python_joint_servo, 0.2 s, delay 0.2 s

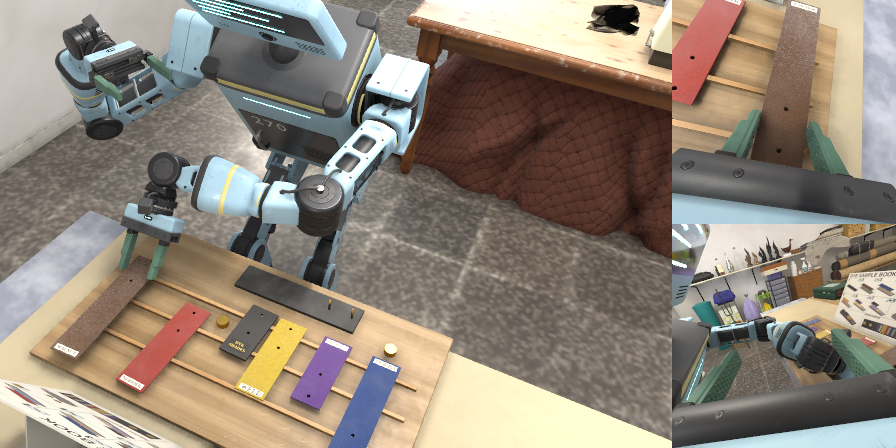R joints 62 45 21 138 -67 69 -4, 381 -208 1080, 34 94 -7, 94 -34 -4, 110. L joints 114 -2 -85 83 -143 89 84, 611 -93 805, 67 0 -74, 1 -100 0, 57. Torso joints 270. Camera 1271 534 1723, -71 -23 -67, -38 92 8
right.servo_j([1.088, 0.792, 0.359, 2.414, -1.161, 1.199, -0.077])
right.gripper.move(0.110)
left.servo_j([1.997, -0.041, -1.483, 1.445, -2.502, 1.559, 1.458])
left.gripper.move(0.057)
torso.move(0.270)

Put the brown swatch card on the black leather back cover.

left.servo_j([2.031, 0.210, -1.424, 1.703, -2.403, 1.458, 1.243])
left.gripper.move(0.047)
